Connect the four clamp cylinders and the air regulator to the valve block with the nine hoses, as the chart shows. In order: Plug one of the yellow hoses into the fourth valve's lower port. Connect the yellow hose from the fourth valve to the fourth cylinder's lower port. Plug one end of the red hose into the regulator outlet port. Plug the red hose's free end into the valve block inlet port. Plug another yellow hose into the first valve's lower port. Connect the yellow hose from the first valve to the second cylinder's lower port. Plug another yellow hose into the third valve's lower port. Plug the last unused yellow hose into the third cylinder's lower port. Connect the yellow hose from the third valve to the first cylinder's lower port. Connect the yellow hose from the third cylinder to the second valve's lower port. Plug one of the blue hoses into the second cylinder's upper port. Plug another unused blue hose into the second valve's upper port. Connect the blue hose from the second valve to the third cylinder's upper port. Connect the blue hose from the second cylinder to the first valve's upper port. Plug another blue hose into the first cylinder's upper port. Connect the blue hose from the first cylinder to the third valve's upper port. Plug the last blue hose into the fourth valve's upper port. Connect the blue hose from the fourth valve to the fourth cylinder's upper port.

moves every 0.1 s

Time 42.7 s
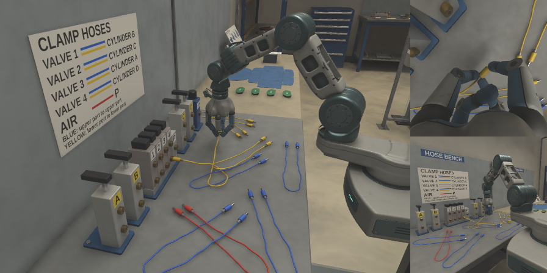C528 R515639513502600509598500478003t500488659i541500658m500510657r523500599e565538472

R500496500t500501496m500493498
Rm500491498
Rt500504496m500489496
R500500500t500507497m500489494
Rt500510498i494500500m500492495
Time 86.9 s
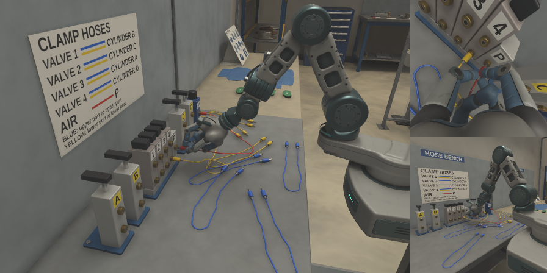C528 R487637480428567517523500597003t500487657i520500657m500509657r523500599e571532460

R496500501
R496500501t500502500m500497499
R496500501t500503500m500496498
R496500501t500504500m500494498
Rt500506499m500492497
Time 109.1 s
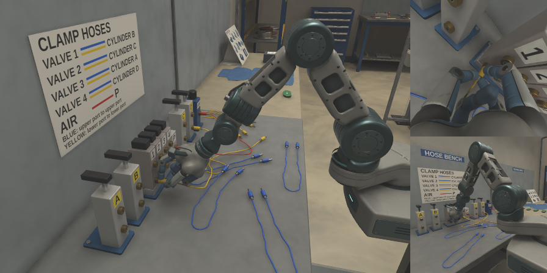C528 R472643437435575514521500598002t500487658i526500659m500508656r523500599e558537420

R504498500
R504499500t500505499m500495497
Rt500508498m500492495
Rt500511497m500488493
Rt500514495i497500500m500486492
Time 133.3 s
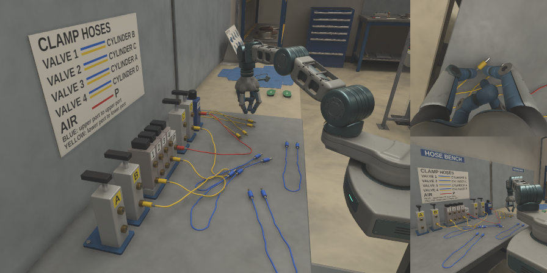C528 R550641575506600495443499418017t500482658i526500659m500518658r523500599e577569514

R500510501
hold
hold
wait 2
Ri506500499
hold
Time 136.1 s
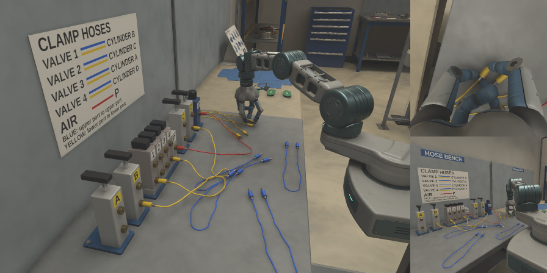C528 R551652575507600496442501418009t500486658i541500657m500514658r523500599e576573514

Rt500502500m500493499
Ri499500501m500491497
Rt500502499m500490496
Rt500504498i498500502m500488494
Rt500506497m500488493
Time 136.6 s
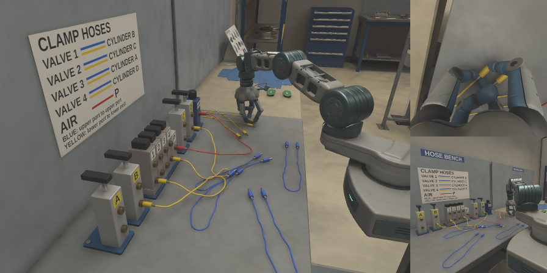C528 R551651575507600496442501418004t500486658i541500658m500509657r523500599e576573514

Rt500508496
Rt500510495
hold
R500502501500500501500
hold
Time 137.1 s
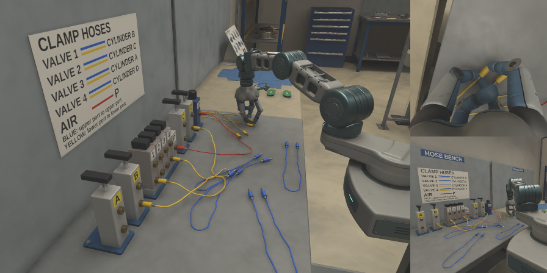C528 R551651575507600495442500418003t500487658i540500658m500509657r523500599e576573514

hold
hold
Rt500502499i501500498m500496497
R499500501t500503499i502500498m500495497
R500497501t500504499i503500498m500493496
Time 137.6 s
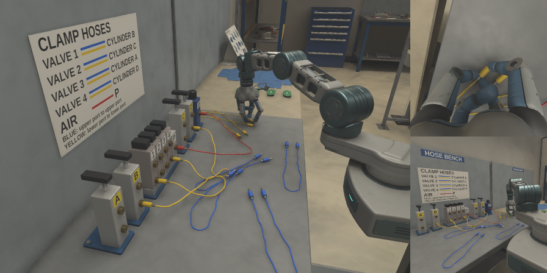C528 R551652575507600495442500418004t500487658i541500657m500510657r523500599e576573514

R500492500t500505498i501500499m500491494
R500480500t500506497i499500500m500489493
R499470500t500507496i499500501m500488493
R500470500
R500478500
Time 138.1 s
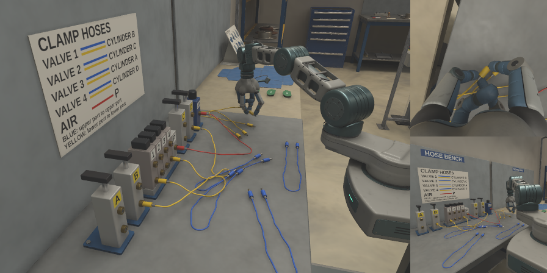C528 R551641575506600496442500418001t500488658i542500657m500508655r523500599e577569513

R500489500t500501499i499500500m500499501
hold
Rt500503499m500497500
R500500499t500504499m500495499
Rt500505499m500494498
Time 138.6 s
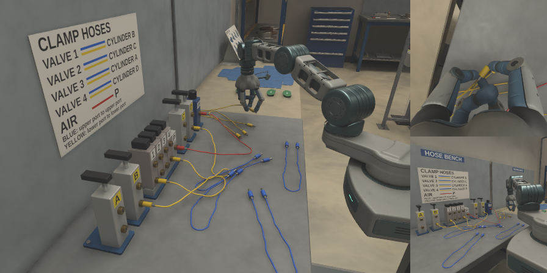C528 R551638575507600495442500418002t500488658i542500657m500509658r523500599e577568514

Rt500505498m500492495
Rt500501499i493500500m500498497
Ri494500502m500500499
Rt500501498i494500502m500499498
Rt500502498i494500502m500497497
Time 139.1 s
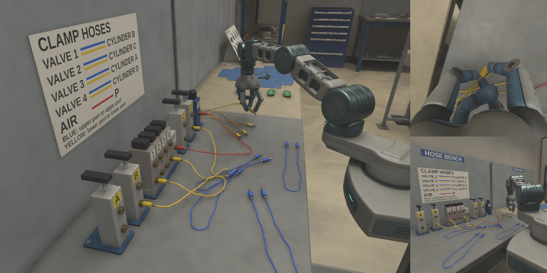C528 R551638575507600495442500418003t500488658i537500659m500510657r523500599e577568514

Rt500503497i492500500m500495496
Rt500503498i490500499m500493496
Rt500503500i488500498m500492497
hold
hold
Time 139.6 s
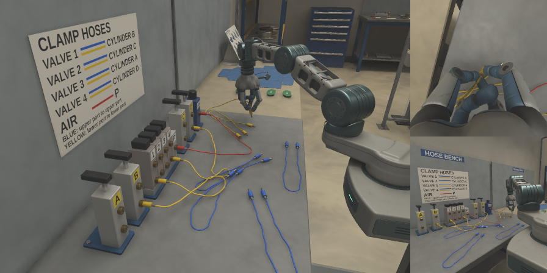C528 R551638575507600495442500418000t500490657i526500659m500504654r523500599e577568514

Rt500498501i497500498m500505503
Rt500497501i496500497m500509505
Rt500496501i497500497m500512506
Ri496500497m500505502
Rt500501500m500498499
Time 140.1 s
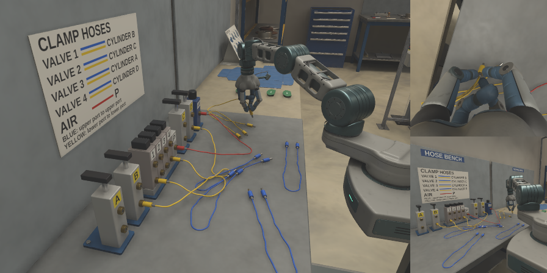C528 R551638575507600495442500418009t500485658i523500656m500513659r523500599e577568514

Rt500503499i499500500m500495497
Ri502500502m500495498
hold
hold
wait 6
Rt500494500i507500499m500506500
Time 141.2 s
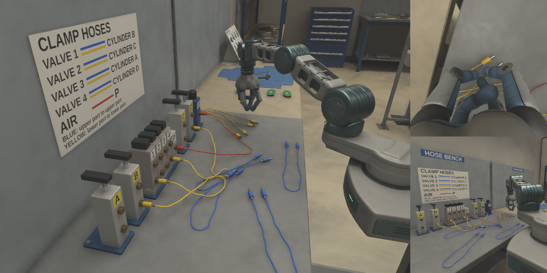C528 R551638575507600495442500418000t500488657i524500657m500507656r523500599e577568514

hold
Ri507500499m500506500
Ri510500501m500507501
Ri511500501
hold
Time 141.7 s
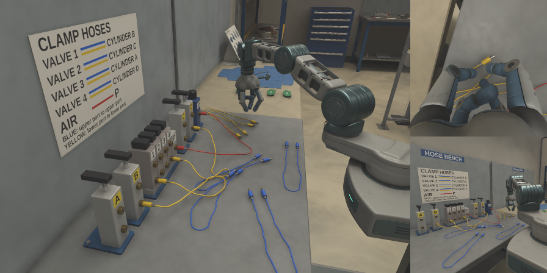C528 R551638575507600495442500418015t500482657i537500657m500517657r523500599e577568514

hold
hold
hold
R503503499500505500500
R506507498500509500500
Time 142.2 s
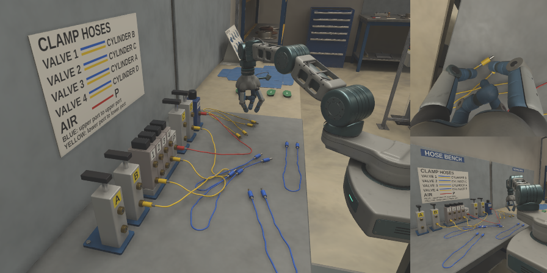C528 R552639575506600495439500421017t500482657i541500657m500518657r523500599e577568513

R508509497500512500500e499502494
R508510496500512500500
R506508497500510500500
R505505498500507500500
hold
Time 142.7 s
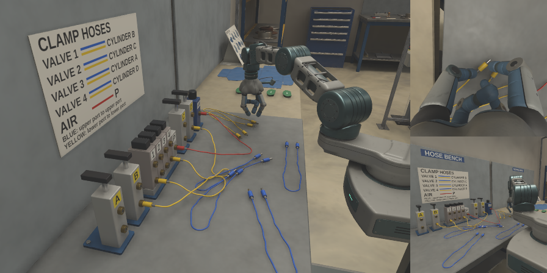C528 R555643574505600494426500433017t500482657i541500657m500518657r523500599e577568511

R501501499500501500500
hold
R500500500
hold
R500503500
R500508500
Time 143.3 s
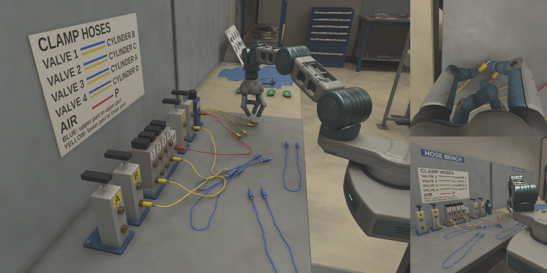C528 R555644573505600494426500433017t500482657i541500657m500518657r523500599e578568511

R499513500
R499516500
R500515500
R500512500
R500508500
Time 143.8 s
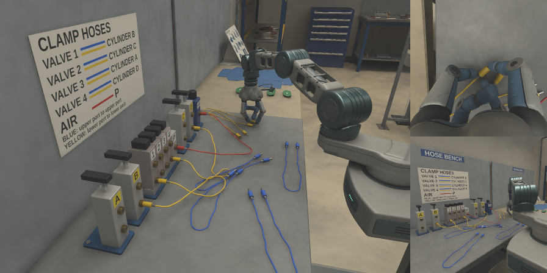C528 R555651573506600494426500433017t500482657i541500657m500518657r523500599e577571512

R500504500
R500502500i499500500
hold
hold
Rt500506500i499500501m500494500
Ri498500501
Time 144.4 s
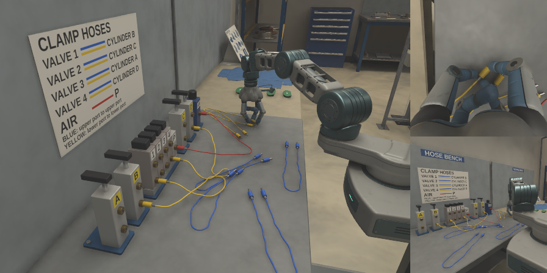C528 R555652573506600494426500433011t500485658i541500658m500515658r523500599e577572512

Rm500494500
Rm500493499
Rt500501500i499500500m500492498
Rt500502500m500491497
Rt500503499i500500499m500489495
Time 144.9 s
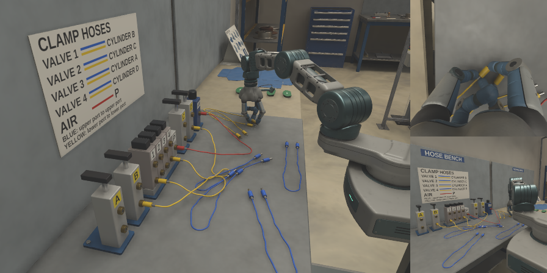C528 R555651573506600494426500433004t500487659i541500658m500510658r523500599e577572512

Rt500505498m500487493
Rt500507496i500500498m500488493
Rt500508495i500500499m500489494
hold
hold
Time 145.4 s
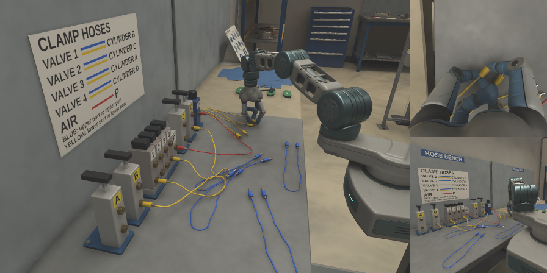C528 R555652573506600494426500433003t500487658i541500656m500509658r523500599e577572512

hold
R500500500t500503500i499500502m500497497
R500498500t500504500i497500502
R500496500t500505499i495500502
R500492500t500506498i496500502m500493496
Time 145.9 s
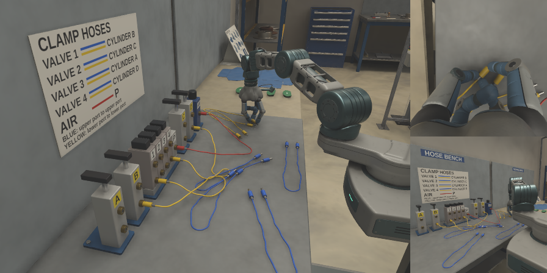C528 R555651573505600494426500433004t500488659i539500659m500511657r523500599e577571512

R500480500t500506496i498500500m500490494
R500470500t500506495i501500498m500487493
R500471500
R500479500
R500489500t500501500i502500500m500497499
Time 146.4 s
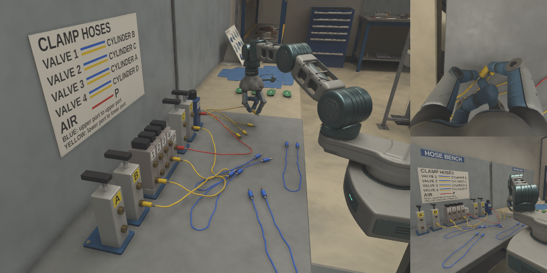C528 R555639573505600494426500433003t500487657i539500657m500510657r523500599e578566511

Rt500502501m500495499
Rm500492498
Rt500505499m500491497
Rt500507497m500489495
Rt500509495i494500500m500489494
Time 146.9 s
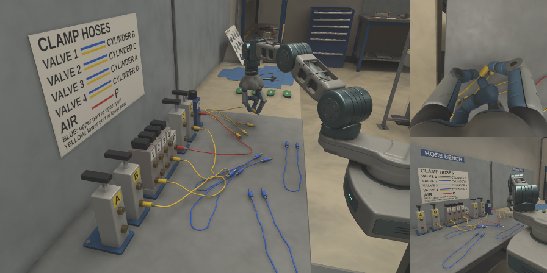C528 R555638573505600494426500433003t500487659i540500657m500509658r523500599e578566511

Rt500510493i494500502m500491495
Rt500511492i494500501m500493495
Rt500511492i492500501m500494496
Rt500510493i491500500
Rt500507496i492500500m500489494
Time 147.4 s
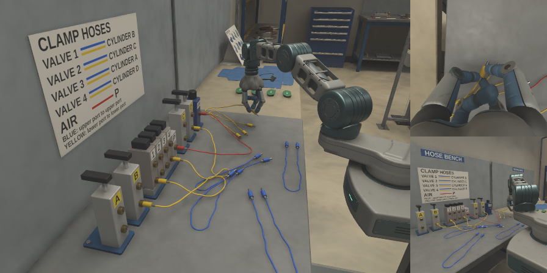C528 R555638573505600494426500433002t500492654i530500659m500514659r523500599e578566511

Rt500504500i490500499m500486493
hold
hold
hold
hold
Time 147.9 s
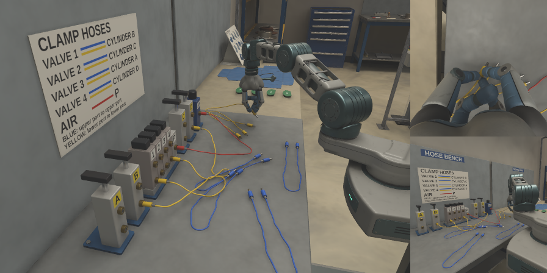C528 R555638573505600494426500433003t500490657i523500659m500512659r523500599e578566511

R500487500
R499475497501502500500
R494471487502509502500
R488475475502515504500e499480472
R484478465502520505500e502472464
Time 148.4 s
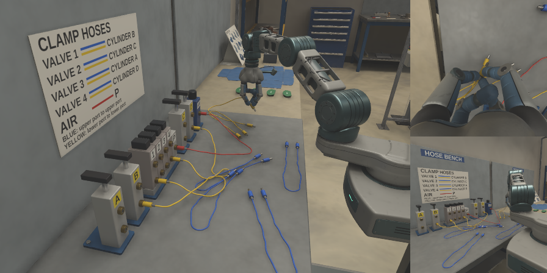C528 R551627567501600496417499445003t500490657i523500659m500512659r523500599e578559504

R481483456502527507500
R477488448501532509500
R474491443500534511500
R475493443499534511500
R475495444497534512500
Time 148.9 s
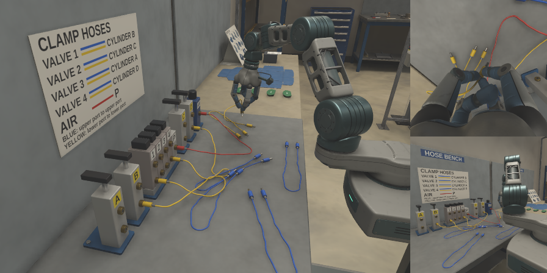C528 R538621539483599503401483499003t500490657i523500659m500512659r523500599e579541478

R474497444496534512500
R475498444495533512500
R475499444494533512500
R475500444492533513500
R475502445491532514500
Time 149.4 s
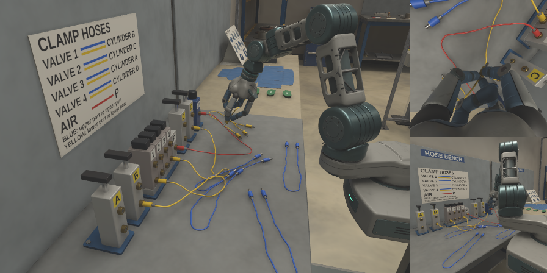C528 R524621510464593509425466557003t500490657i523500659m500512659r523500599e581531451

R475503445490531514500
R474504444489531514500
R474506444488530515500
R475507445487529515500
R475508445485529515500
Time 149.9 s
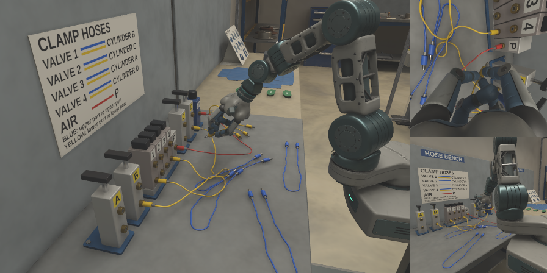C528 R510624481447584515477469592003t500490657i523500659m500512659r523500599e584527431

R475509445484528516500
R475511445484527517500
R476516448484525516500
R478527457486520513500e483512488
R479534470490514510500e474517498
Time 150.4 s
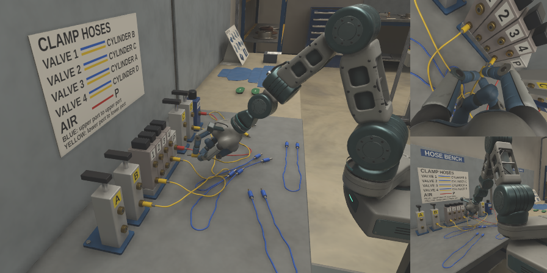C528 R497633455434572519524496597003t500490657i523500659m500512659r523500599e581529419

R477531488495507505500e470519507
R475524502498502502500e472517512
R479515507e479513511
R486508505500500500500e487509506
R493503503
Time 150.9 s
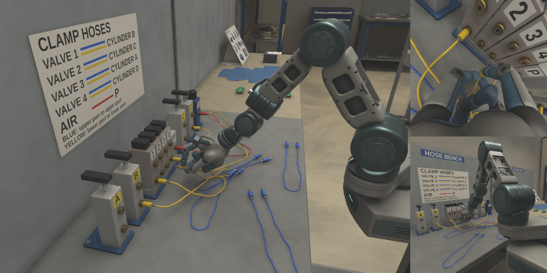C528 R487642455432571520528500596003t500490657i523500659m500512659r523500599e569537423

hold
hold
hold
R496500501500502498500
R492499502499503497500
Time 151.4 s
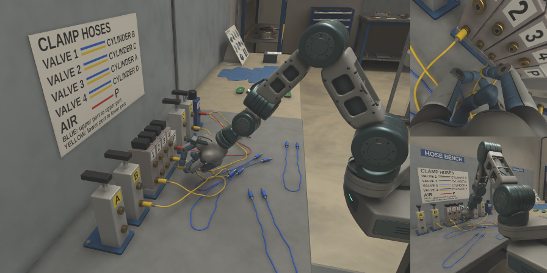C528 R486642455434572521530500596003t500490657i523500659m500512659r523500599e568538423

R491499502499503497500
R495499502499502498500
R498499501
R499499500500501500500
hold
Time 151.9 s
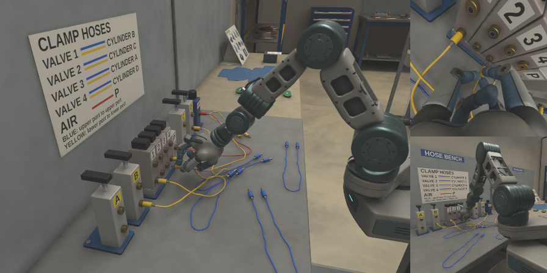C528 R484642456436574522533500595003t500490657i523500659m500512659r523500599e566538422

hold
hold
R499500500
R497500500500500499500
R496500501
R497500501
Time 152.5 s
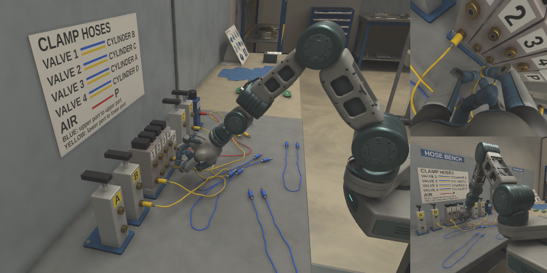C528 R483642456437575522533500595003t500490657i523500659m500512659r523500599e566538422

R497500502
R497500501
R497500501
R497500501
hold
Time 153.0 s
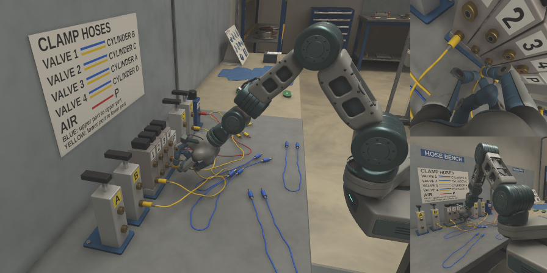C528 R481642457437575522533500595003t500490657i523500659m500512659r523500599e565539422

hold
hold
R499500500
R497500501
R496499501
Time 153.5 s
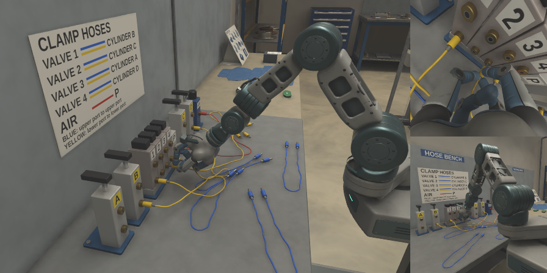C528 R481642457437575522533500595003t500490657i523500658m500512659r523500599e564539422

R496499501
R496500501
R495500502
hold
hold
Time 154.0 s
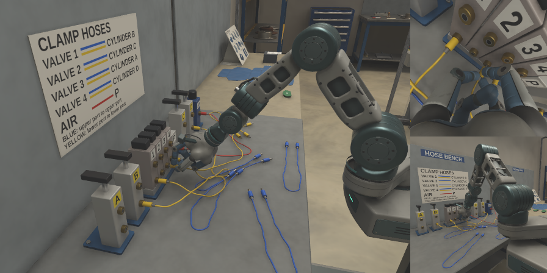C528 R480642457437575522533500595003t500490657i522500658m500512659r523500599e564539423

hold
Rt500501501i504500499m500491495
Ri506500499
Rt500503501i506500499
Rt500505499i501500500
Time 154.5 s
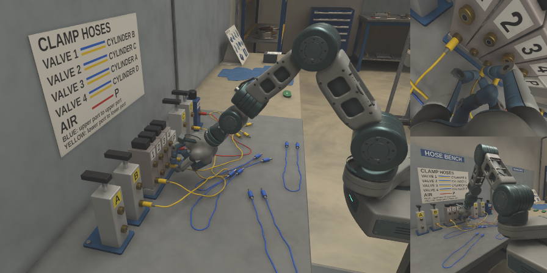C528 R480642457437575522533500595003t500489659i527500657m500511658r523500599e564539423

Rt500506497i498500500
Rt500507495i497500500m500491495
hold
hold
hold
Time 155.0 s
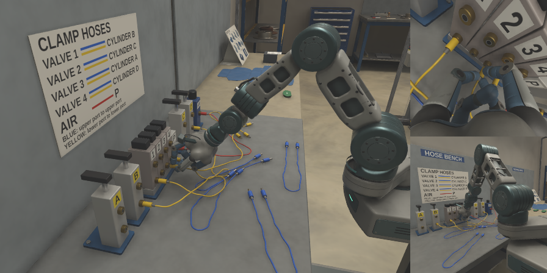C528 R479642457437575522532500595003t500490658i525500657m500512658r523500599e564539423

R497500501
R495500501
R494500502
R493499502t500501500
R492499503t500500501
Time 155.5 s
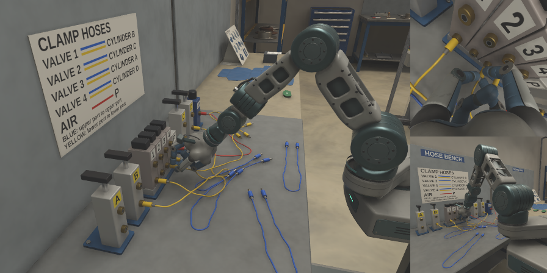C528 R479643457438575522533500595003t500490658i525500657m500513658r523500599e563540423

R491499503
R490499503t500502499
R489499503t500502498
R489499503t500503497
hold
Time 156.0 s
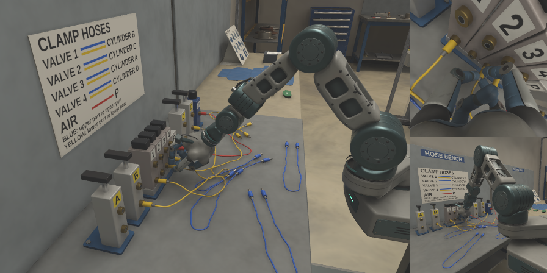C528 R478643457438575522533499595003t500489657i525500657m500512658r523500599e562540423

R492498502
hold
hold
R496498501
R499498500
R502499499
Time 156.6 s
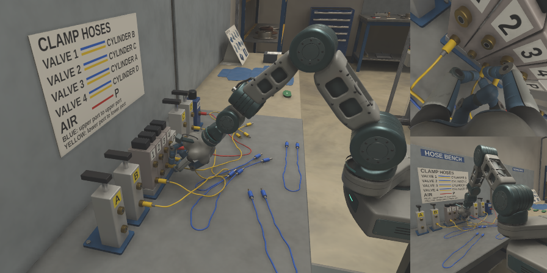C528 R478642458437575522533499595004t500489657i525500657m500512658r523500599e563540423

R504499498
R504499498t500503500
Rt500504500
Rt500506500
Rt500508498m500491495
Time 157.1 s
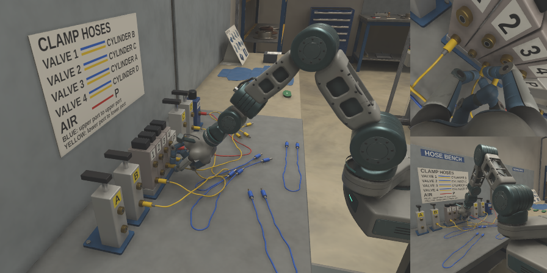C528 R479642457437574522533500595003t500489659i525500657m500512658r523500599e563540423

Rt500510497
Rt500491499m500506500
Rt500491499m500506500
Rt500491499m500506500
R500500500t500493500m500503500
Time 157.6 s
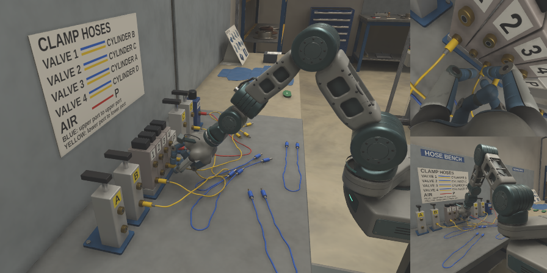C528 R479642457437574522533500595018t500481658i525500657m500519658r523500599e564540423

Rt500498500m500500499
Rt500501499
Rt500503499
hold
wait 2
R506489499
